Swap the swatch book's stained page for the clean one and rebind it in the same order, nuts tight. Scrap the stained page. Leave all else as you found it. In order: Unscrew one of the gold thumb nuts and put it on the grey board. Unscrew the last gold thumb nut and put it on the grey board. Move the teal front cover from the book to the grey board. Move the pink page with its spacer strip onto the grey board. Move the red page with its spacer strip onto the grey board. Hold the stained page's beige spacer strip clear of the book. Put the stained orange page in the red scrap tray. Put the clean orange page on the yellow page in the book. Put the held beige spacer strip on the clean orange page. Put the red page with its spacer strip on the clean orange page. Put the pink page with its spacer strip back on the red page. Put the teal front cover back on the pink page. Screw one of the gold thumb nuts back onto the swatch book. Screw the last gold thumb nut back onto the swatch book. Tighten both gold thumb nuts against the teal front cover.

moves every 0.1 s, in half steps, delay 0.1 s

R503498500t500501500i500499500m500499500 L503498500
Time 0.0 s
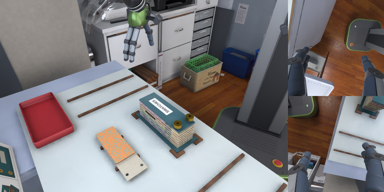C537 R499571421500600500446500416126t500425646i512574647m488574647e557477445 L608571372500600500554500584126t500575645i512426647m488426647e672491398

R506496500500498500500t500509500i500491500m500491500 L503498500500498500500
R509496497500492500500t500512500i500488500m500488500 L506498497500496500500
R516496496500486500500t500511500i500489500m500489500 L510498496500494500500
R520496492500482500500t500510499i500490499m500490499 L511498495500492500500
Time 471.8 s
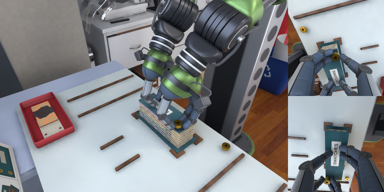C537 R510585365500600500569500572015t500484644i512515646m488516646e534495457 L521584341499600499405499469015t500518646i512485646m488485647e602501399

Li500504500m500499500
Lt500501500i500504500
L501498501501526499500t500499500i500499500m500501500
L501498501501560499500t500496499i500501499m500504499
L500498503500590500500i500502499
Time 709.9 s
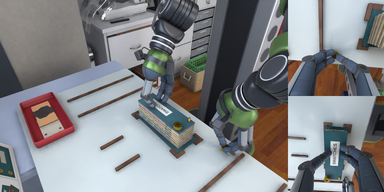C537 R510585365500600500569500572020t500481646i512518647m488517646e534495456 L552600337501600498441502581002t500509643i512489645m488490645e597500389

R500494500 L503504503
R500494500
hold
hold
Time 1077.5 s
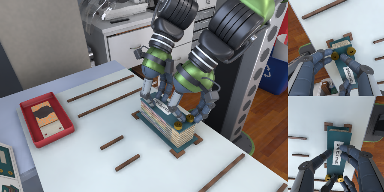C537 R510584365500600500569500572020t500481646i512518647m488518646e534495457 L529585347501600500402501481017t500518645i512483646m488484646e608501404

Lt500499500i500501500m500501500
Lt500498500i500501500m500502500
Lt500499500m500501500
Lt500498499i500502499
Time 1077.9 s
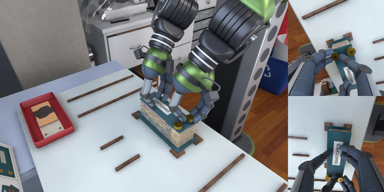C537 R510584365500600500569500572020t500481646i512518647m488518646e534495457 L529585347501600500402501481012t500515645i512486646m488486646e608501404

Lt500498499m500502499
Li500502500
hold
Lm500501500
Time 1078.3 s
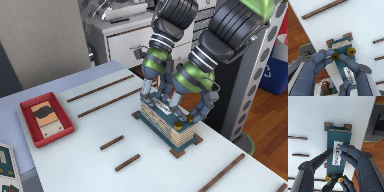C537 R510584365500600500569500572020t500481646i512518647m488518646e534495457 L529585347501600501402501481010t500514645i512487646m488487646e608501404

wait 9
Li500501499
hold
hold
L500498503500512500500
L500498503500524500500
L501498504500532500500
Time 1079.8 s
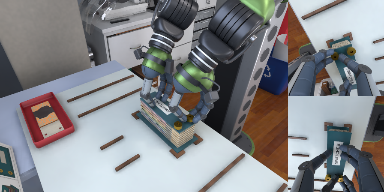C537 R510584365500600500569500572020t500481646i512518647m488518646e534495457 L529585347501600500402501482010t500514645i512487646m488487646e608501404

L501498504500532500500
L501498501500522500500
L501498501
hold
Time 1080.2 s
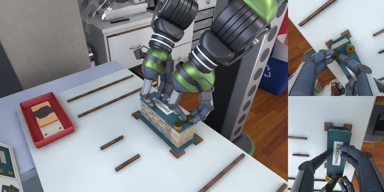C537 R510584365500600500569500572020t500481646i512518647m488518646e534495457 L529585347501600500400501500010t500514645i512487646m488487646e606501403

hold
hold
Lt500497500i500502500
Lt500497499i500503499
Lm500501499
Lt500496499i500503499m500502500
hold
Lt500497499
hold
hold
Lt500496499i500504499m500503499
hold
Lt500495498
Lt500494498i500504499m500503499
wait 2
L503500503500512500500i500505498
L503500503500524500500
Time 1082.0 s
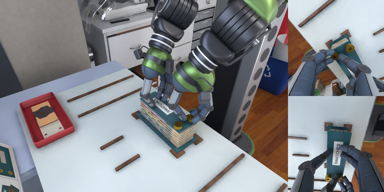C537 R510584365500600500569500572020t500481646i512518647m488518646e534495457 L529585347501600500400501502008t500513645i512488646m488488646e606501403

L503500503500532500500
L500498503500532500500t500494498m500504499
L501498501500522500500t500497499i500501500m500501499
Lt500499500m500499500
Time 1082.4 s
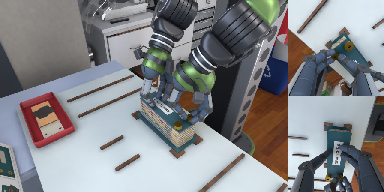C537 R510584365500600500569500572020t500481646i512518647m488518646e534495457 L529585348501600500402501520005t500511645i512489646m488490646e605501402

L501498501m500499500
Lt500498499
Lt500496498m500501500
hold
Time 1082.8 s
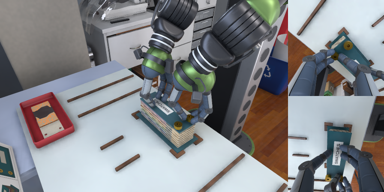C537 R510584365500600500569500572020t500481646i512518647m488518646e534495457 L529585347501600500402501522007t500513645i512488646m488489646e604501401

Lt500497499
Lt500497499i500503499m500502499
Lt500496499m500503499
L500498503500504500500
L500498503500524500500m500502499
L501500504500548500500t500497499
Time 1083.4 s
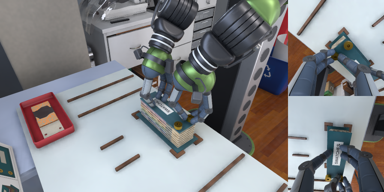C537 R510584365500600500569500572020t500481646i512518647m488518646e534495457 L529585347501600500403501523005t500512645i512489646m488490646e604501401

L503500503500564500500i500502499m500501500
L503498503500570500500t500498499
L503498503500572500500t500497499
L501498501500568500500t500498499i500501500
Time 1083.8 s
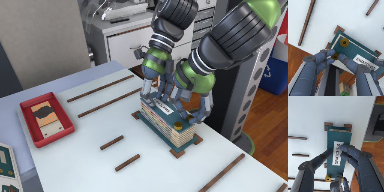C537 R510584365500600500569500572020t500481646i512518647m488518646e534495457 L530585348501600499416501554005t500512645i512489646m488490646e601501398

L503498503500546500500
R503498503 L501498501
L501498501501506499500
Lm500499500
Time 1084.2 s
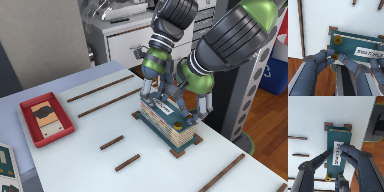C537 R510584365500600500569500572020t500481646i512518647m488518646e534495457 L530585348501600499436501577005t500512645i512489646m488491646e597501394

hold
L500498500500500500500
hold
L501498501499504501500
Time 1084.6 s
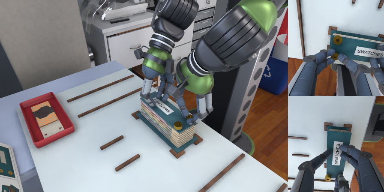C537 R510584365500600500569500572020t500481646i512518647m488518646e534495457 L530585348501600500437501577005t500512645i512489646m488490646e597501394

L501498501499524501500
L501498501500548500500
L501498501500564500500m500501500
L501500501500570500500t500497499i500502499
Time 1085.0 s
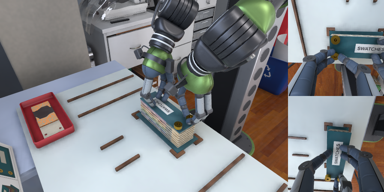C537 R510584365500600500569500572020t500481646i512518647m488518646e534495457 L530585348501600499452501588005t500512645i512489646m488490646e596500392

L501498501500572500500t500496499
L503498503501568499500i500503499m500502499
L503498503501546499500t500495498
hold
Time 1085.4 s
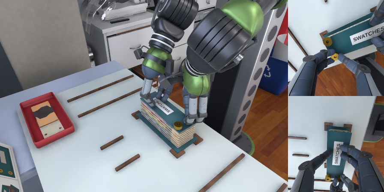C537 R510584365500600500569500572020t500481646i512518647m488518646e534495457 L530585348500600499492501600005t500512645i512489646m488491646e591499388

Lt500497499i500502500m500501500
L501498501500502500500
Li500502499
Lt500498499i500501499m500500499
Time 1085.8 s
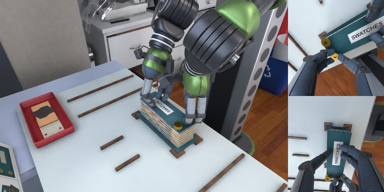C537 R510584365500600500569500572020t500481646i512518647m488518646e534495457 L530585348500600499498501600005t500512645i512489646m488490646e589499387

Lt500499500m500499500
hold
L500496503t500499500i500501500m500500501
L500494503500494500500t500500499i500499500
L500494503499462499500t500502500i500498500m500498500
L499496501499424499500t500503500i500497500m500497500
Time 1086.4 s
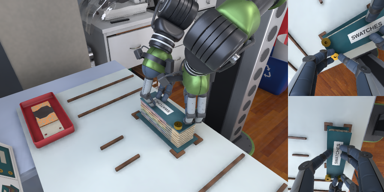C537 R510584365500600500569500572020t500481646i512518647m488518646e534495457 L530585348500600499495501600007t500513645i512488646m488489647e589499387

L499498501500398500500t500504500i500495500m500496499
L500498503499390501500t500505500i500495500m500494500
L500498503499388501500i500496500
L500498503499386501500
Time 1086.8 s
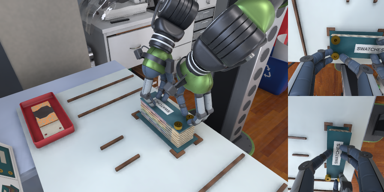C537 R510584365500600500569500572020t500481646i512518647m488518646e534495457 L530584348502600499440502580017t500518645i512483646m488484646e595500392

L500498500499386501500m500498500
L500498500499386501500t500501500i500499500
L500500500499388501500
L500502500499394501500
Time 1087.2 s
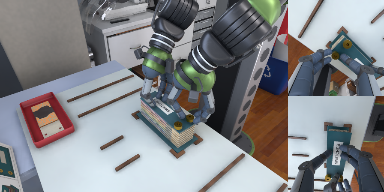C537 R510584365500600500569500572020t500481646i512518647m488518646e534495457 L530584347502600501402502522021t500520645i512482646m488481646e603501400

L499502501497426503500
L499502501
hold
hold
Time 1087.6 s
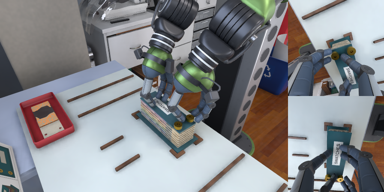C537 R510584365500600500569500572020t500481646i512518647m488518646e534495457 L529585347501600501402501481022t500520645i512481646m488481646e608501404

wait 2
Lt500497500i500503500m500503500
Lt500496500i500504500m500504500
Lt500496500m500504500
Lt500496500i500504500m500504500
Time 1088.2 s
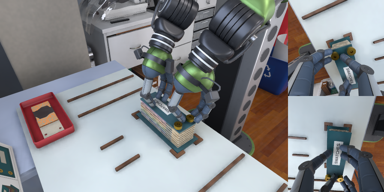C537 R510584365500600500569500572020t500481646i512518647m488518646e534495457 L529585347501600500402501481018t500518645i512483646m488483646e608501404

Lt500496500i500504500m500504500
Lt500496500i500504500m500504500
Lt500498499i500501499m500502499
Lt500495498i500504499m500504499
